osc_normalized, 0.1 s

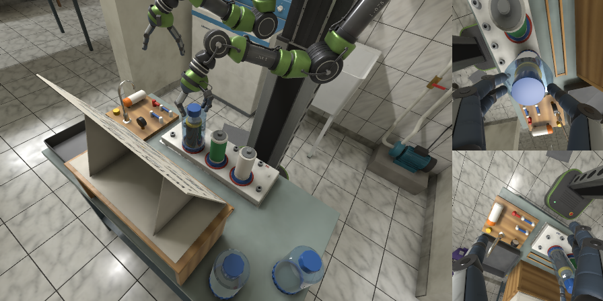R 319 -420 305, 0 0 -100, -61 79 0, 126, tips 0 -75 145, 12 74 146, -12 74 146. L 442 -143 229, -1 0 -100, 94 -34 -1, 65, tips 0 41 145, 12 -41 147, -12 -41 147. Base. Camera 907 275 750, -57 -32 -76, -60 79 12

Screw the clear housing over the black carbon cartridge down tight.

[0.000, 0.000, 0.000, 0.000, 0.000, 0.000, -1.00, 0.000, 0.000, 0.000, 0.000, 0.000, 0.000, 0.000, 0.000, 0.000, 0.000, 0.000, 0.000, 0.001, -0.001, -0.059, 0.21, 0.000, 0.000, 0.000, 0.000, 0.000, 0.000, 0.000, 0.000, 0.000, 0.000, 0.000, 0.000]
